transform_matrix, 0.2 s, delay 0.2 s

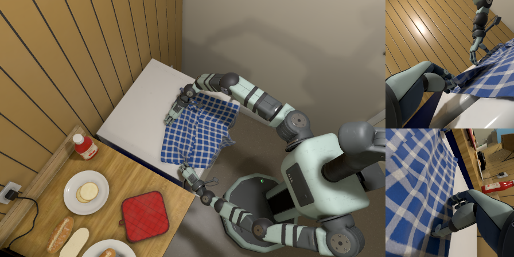R 463 -545 14, 17 -16 -97, 78 63 3, 75, tips 14 -5 105, 18 83 105, 3 81 105, -10 78 102. L 478 -280 28, 18 -76 -62, -39 52 -76, 0, tips 12 -40 104, 21 -44 106, 4 -37 104, -11 -38 102. Camera 609 90 1417, -15 -36 -92, -96 28 5
right matrix: -0.605 0.777 0.175 0.463 0.760 0.629 -0.164 -0.545 -0.238 0.034 -0.971 0.014; gripper: 0.075; thumb: 0.014 -0.005 0.105; index: 0.018 0.083 0.105; middle: 0.003 0.081 0.105; ring: -0.010 0.078 0.102
left matrix: -0.902 -0.391 0.183 0.478 -0.381 0.520 -0.764 -0.280 0.204 -0.759 -0.618 0.028; gripper: 0.000; thumb: 0.012 -0.040 0.104; index: 0.021 -0.044 0.106; middle: 0.004 -0.037 0.104; ring: -0.011 -0.038 0.102

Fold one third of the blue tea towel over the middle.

right matrix: -0.605 0.775 0.180 0.464 0.760 0.630 -0.159 -0.544 -0.237 0.041 -0.971 0.012; gripper: 0.072; thumb: 0.013 -0.003 0.105; index: 0.017 0.083 0.105
left matrix: -0.901 -0.392 0.184 0.479 -0.382 0.521 -0.763 -0.280 0.203 -0.758 -0.619 0.027; gripper: 0.001; thumb: 0.015 -0.058 0.096; index: 0.016 -0.028 0.099; middle: 0.004 -0.034 0.102; ring: -0.011 -0.039 0.102
